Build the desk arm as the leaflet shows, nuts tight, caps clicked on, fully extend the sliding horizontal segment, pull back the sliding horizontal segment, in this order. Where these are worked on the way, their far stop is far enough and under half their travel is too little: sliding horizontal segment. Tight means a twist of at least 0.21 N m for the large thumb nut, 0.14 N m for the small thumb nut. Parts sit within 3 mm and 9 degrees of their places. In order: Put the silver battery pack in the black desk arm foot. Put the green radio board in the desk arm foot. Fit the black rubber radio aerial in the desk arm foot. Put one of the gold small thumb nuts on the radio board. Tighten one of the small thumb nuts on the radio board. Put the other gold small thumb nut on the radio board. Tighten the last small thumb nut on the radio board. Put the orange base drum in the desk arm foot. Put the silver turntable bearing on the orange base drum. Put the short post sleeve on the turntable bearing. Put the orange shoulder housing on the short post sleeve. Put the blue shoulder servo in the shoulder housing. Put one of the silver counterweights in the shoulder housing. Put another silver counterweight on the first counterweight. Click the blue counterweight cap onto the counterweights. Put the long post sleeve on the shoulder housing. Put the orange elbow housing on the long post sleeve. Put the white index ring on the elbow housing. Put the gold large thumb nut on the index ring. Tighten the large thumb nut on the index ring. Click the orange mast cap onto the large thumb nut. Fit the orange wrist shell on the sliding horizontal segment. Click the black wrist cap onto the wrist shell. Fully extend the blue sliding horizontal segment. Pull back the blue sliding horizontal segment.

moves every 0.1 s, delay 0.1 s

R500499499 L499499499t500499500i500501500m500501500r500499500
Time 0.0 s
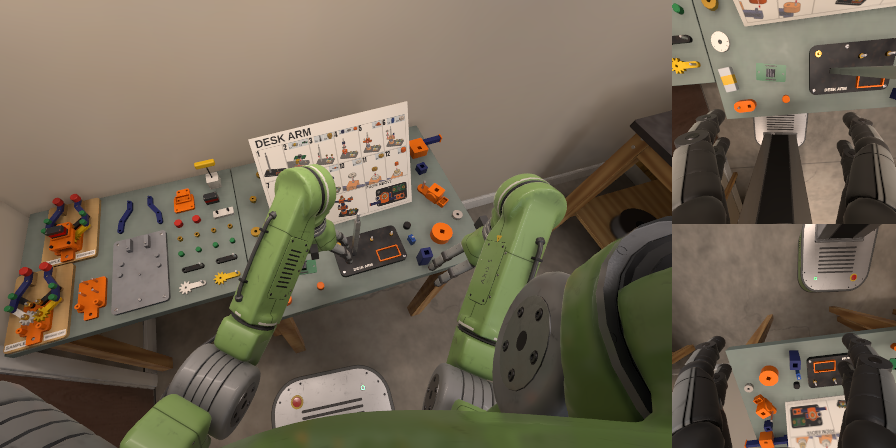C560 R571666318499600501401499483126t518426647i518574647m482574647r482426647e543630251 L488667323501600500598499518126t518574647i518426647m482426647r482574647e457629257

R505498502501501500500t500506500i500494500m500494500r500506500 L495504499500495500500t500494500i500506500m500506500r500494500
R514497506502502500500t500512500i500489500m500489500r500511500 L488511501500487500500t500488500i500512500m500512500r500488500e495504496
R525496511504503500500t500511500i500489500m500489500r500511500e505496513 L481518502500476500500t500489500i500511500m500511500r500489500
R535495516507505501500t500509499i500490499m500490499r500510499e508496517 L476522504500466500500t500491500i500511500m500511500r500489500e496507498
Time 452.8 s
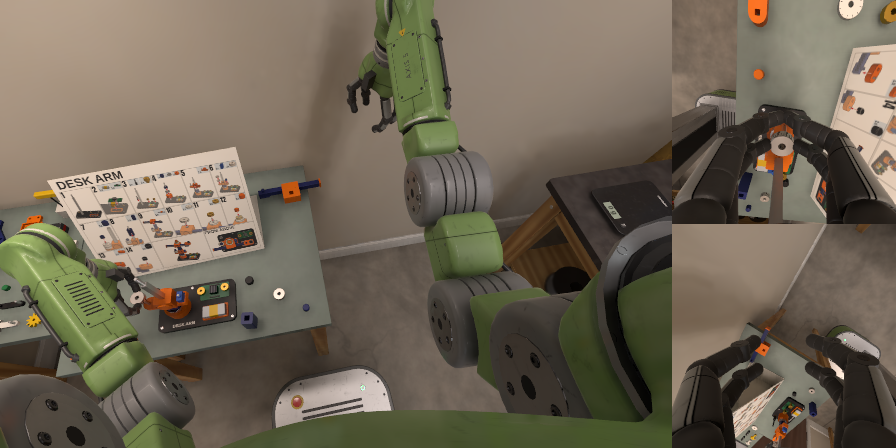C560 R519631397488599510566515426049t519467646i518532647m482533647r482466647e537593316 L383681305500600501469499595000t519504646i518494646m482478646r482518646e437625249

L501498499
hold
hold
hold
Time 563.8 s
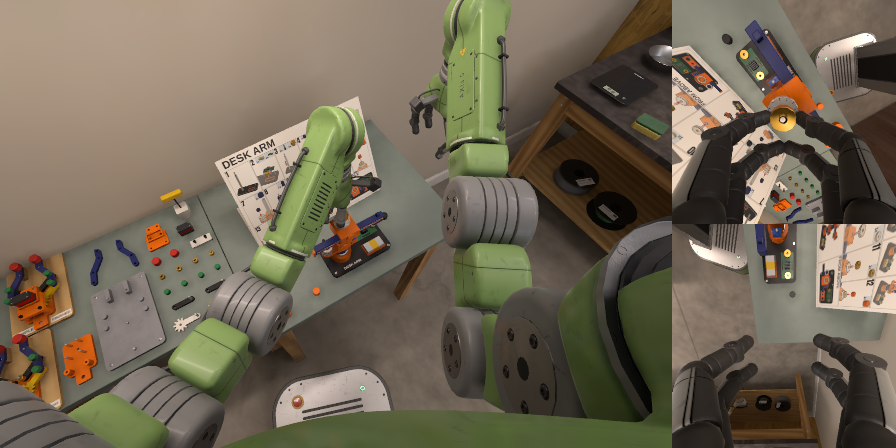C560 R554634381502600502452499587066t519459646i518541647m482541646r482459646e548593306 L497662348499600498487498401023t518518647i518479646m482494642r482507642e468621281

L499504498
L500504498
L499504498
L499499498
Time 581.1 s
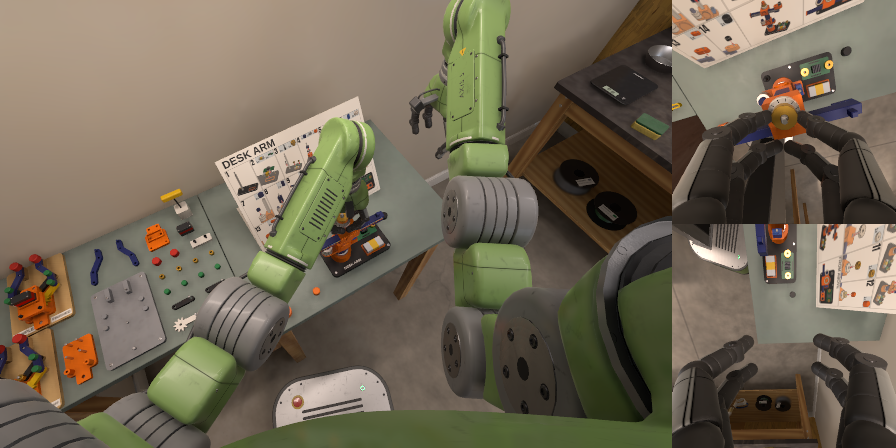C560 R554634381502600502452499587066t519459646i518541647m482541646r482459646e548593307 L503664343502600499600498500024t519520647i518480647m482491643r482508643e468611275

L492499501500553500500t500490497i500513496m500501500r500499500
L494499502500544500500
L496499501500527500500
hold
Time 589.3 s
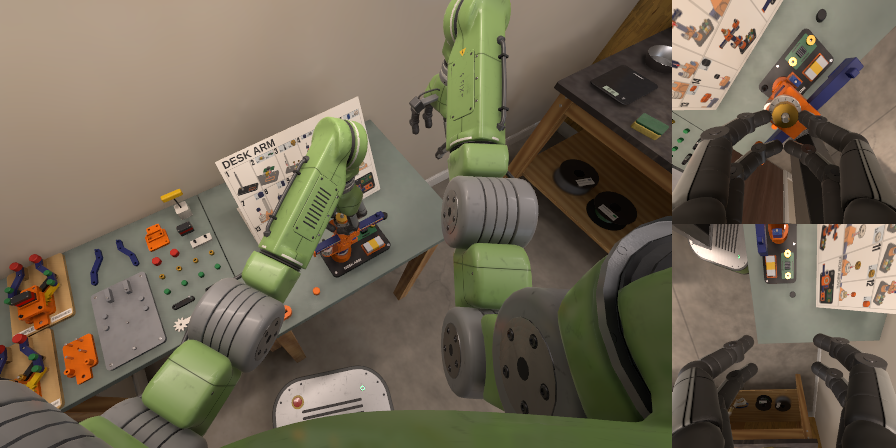C560 R554634381502600502452499587066t519459646i518541647m482541646r482459646e548593307 L502664343502600499599498486030t519523647i518478647m482491643r482509643e467613276

L509500500500439500500i500498500m500489502r500511502
L508499502500439500500m500489502r500511502
L507499503500439500500t500499500m500492502r500508502
L506499505500439500500m500495502r500505502
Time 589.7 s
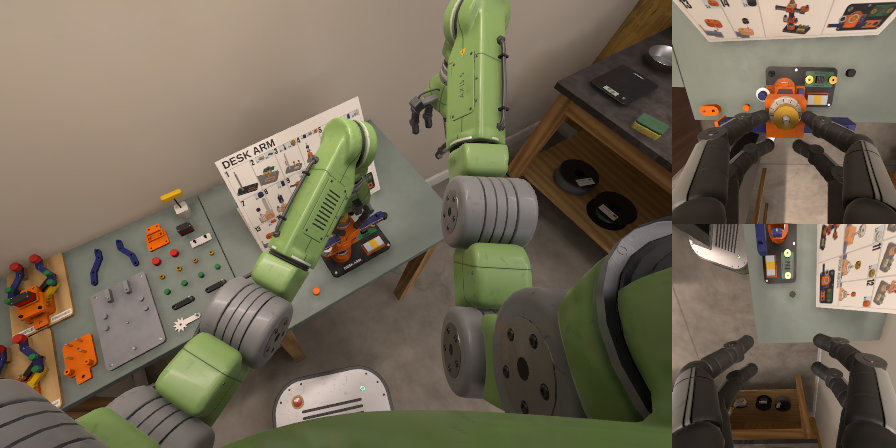C560 R554634381502600502452499587066t519459646i518541647m482541646r482459646e548593307 L507664344502600500574499567035t519526647i518475647m482479645r482521645e470616278

L504499506500439500500m500497501r500503501
L502499507501439500500
L500500507501440500500t500499500
L498500507500440500500r500501500
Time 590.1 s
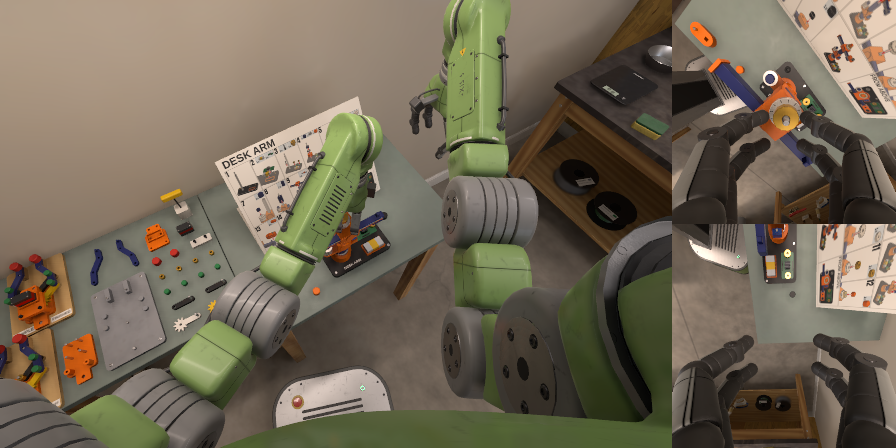C560 R554634381502600502452499587066t519459646i518541647m482541646r482459646e548593307 L508664349501600502498498600033t519525647i518475647m482476646r482524646e471619281

L497500508500439500500
L495499508500439500500
L493499506501439500500
L492498504501439500500
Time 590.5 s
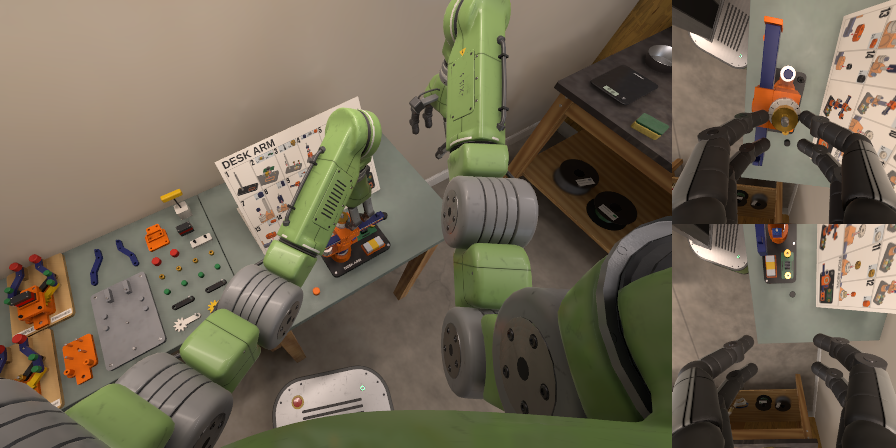C560 R553634381502600502452499587066t519459646i518541647m482541646r482459646e548593306 L505664353499600502423498563033t519524647i518475647m482476646r482524646e472620284

L491499502500440500500
L490499500500440499500
L489499499500439500500
L489499497500439500500
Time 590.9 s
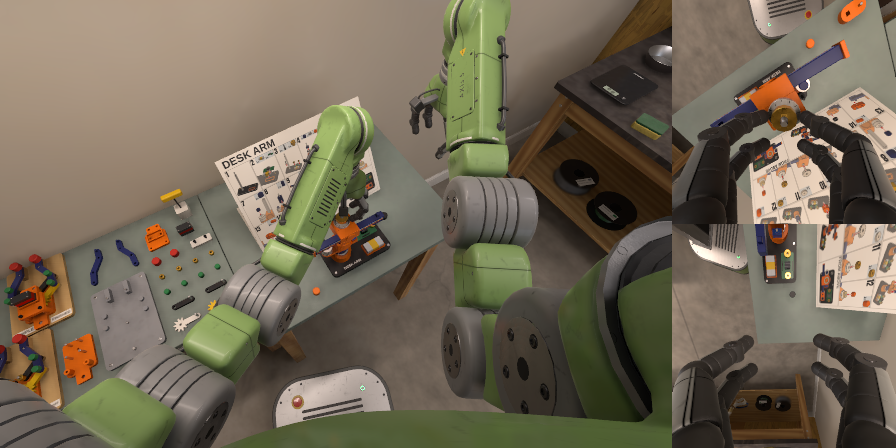C560 R554634381502600502452499587066t519459646i518541647m482541646r482459646e548593306 L501664353498600501402498483033t519524647i518475647m482476646r482524646e471623285

L491499495500440500500
L492500492500439500500
L494499491500439500500
L495499491500441500500
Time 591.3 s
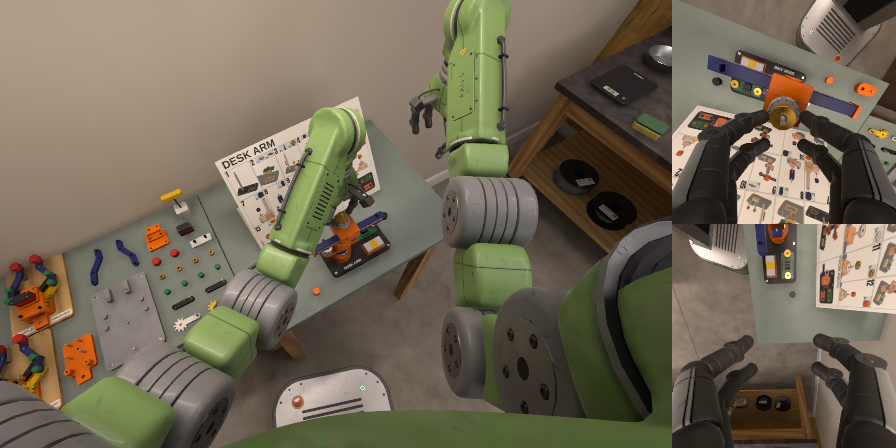C560 R554634381502600502452499587066t519459646i518541647m482541646r482459646e548593306 L497664350498600499449498414033t519524647i518475647m482476646r482524646e469626283

L497499491500447500500
L498500492500456500500
L499499494500473500500
hold
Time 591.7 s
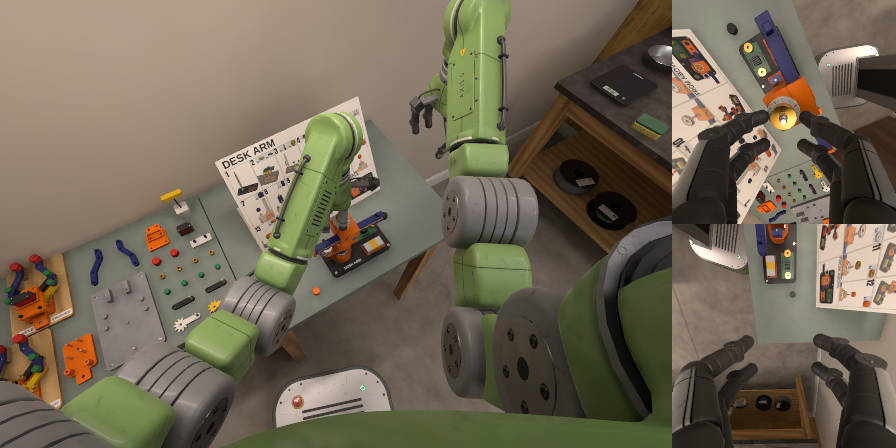C560 R554634381502600502452499587066t519459646i518541647m482541646r482459646e548593307 L497664347499600499508499400033t519524647i518475647m482476646r482524646e468628282

hold
hold
L499499500500502500500t500495500i500506500m500505500r500496500
L499500500
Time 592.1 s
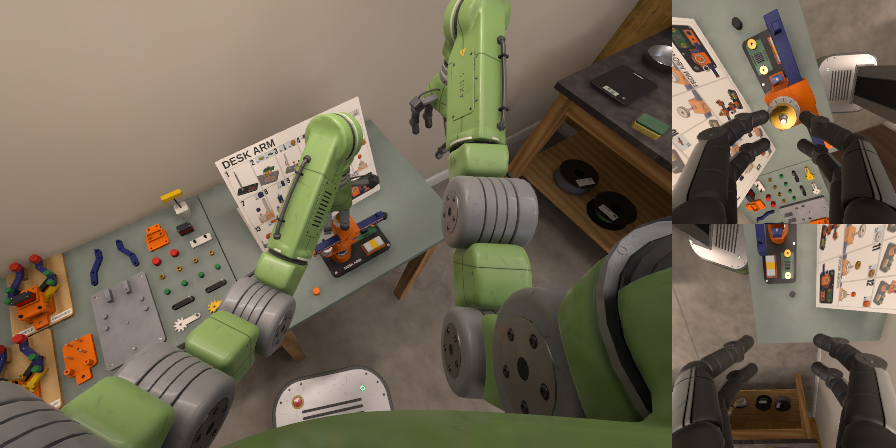C560 R554634381502600502452499587066t519459646i518541647m482541646r482459646e548593307 L497664347499600498509498400030t519523647i518477647m482477646r482524646e469628282

L499500500500503500500t500495500i500506500r500496500
L499499499500504500500t500500499i500501499m500504500r500496500
L499499499500506500500t500493497i500511496m500508497r500492497
L499500500500512500500t500481492i500527488m500523490r500477490
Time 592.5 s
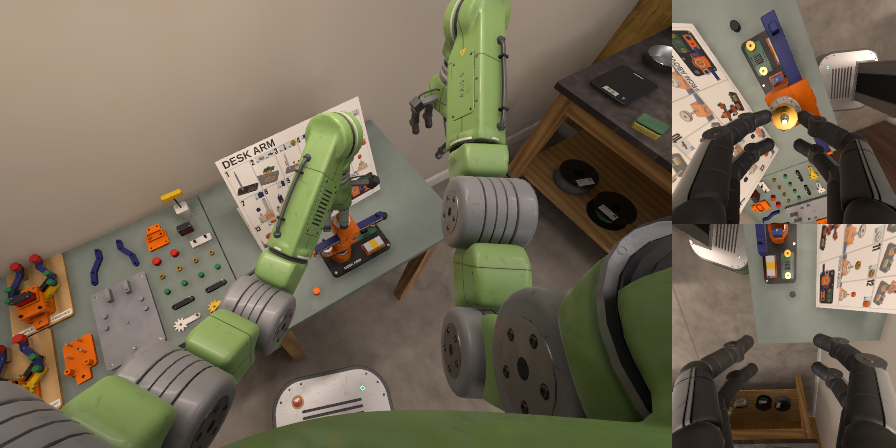C560 R554634381502600502452499587066t519459646i518541647m482541646r482459646e548593307 L497664347499600498503498400026t519521646i518479647m482483646r482518646e469628282

L500499503500530500500t499472487i500539479m500533481r500467482
L501499506500548500500i500539478
L503499507500558500500t500475489i500537481m500519490r500481490
L505499506500560500500t500477490i500534483m500516492r500485492
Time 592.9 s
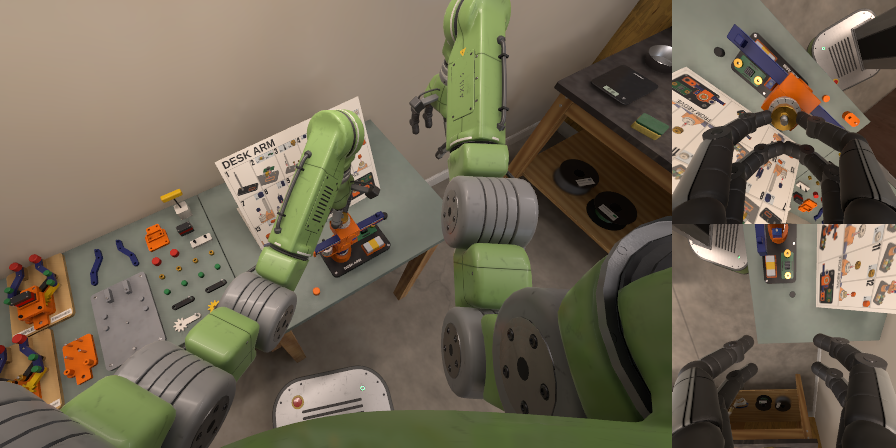C560 R554634381502600502452499587066t519459646i518541647m482541646r482459646e548593306 L498664350498600499448498415023t518519646i518480646m482495641r482506641e469626284

L506499505500560499500t500478491i500532485m500514493r500487493
L507499503500560499500t500480492i500530487m500512494r500488495
L507499501501560500500t500481493i500528488m500510495r500490496
L508499500501560500500t500482493i500527489m500509496r500491496
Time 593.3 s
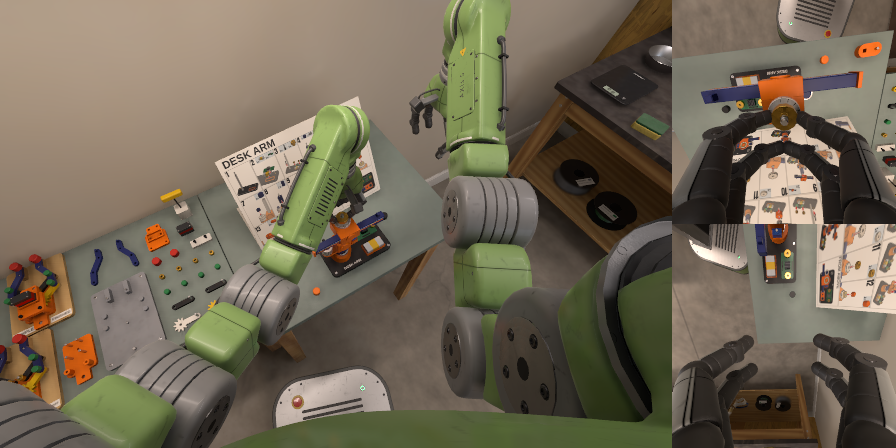C560 R554634381502600502452499587066t519459646i518541647m482541646r482459646e548593306 L501664353498600501401498483023t518519646i518480646m482495641r482506642e471623285

L508499498500560500500t500483493i500526489m500508496r500492496
L508499496500560500500t500484494i500524490m500507497r500493497
L507499494500561500500t500485494i500523491m500506497r500494497
L505499492500560499500t500485495m500505498r500495498
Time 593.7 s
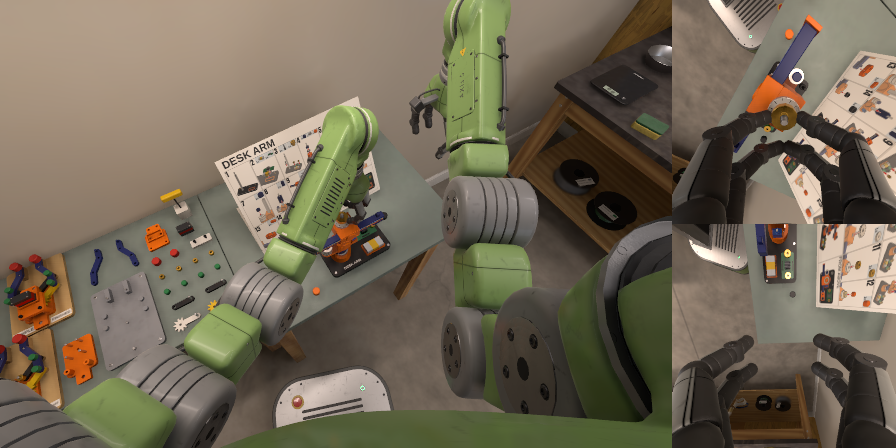C560 R553634381502600502452499587066t519459646i518541647m482541646r482459646e548593306 L505664353499600502423498563024t518520646i518480647m482495642r482506642e472621284

L504499491500560499500t500486495i499522492
L502499490500560500500i499522492m500505498r500496498
L500499489500561500500i499521492m500504498
L498500489500561500500t500487496i499520493r500497499
